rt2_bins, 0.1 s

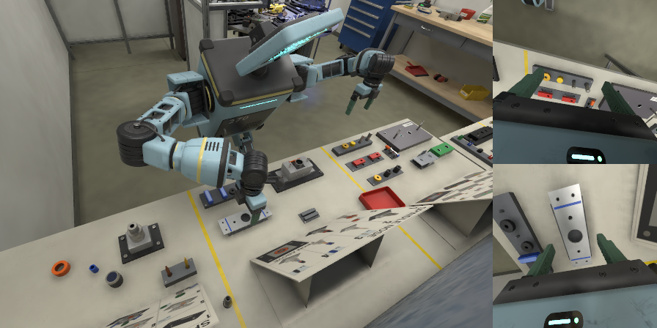R 505 -211 67, -1 0 -100, 100 -1 -1, 80. L 300 454 161, 0 -1 -100, -1 100 -1, 110. Base. Camera 844 -456 734, -57 37 -73, 46 88 8

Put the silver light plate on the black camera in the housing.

0 128 127 128 128 128 128 69 128 128 128 128 128 128 0 128 128 128
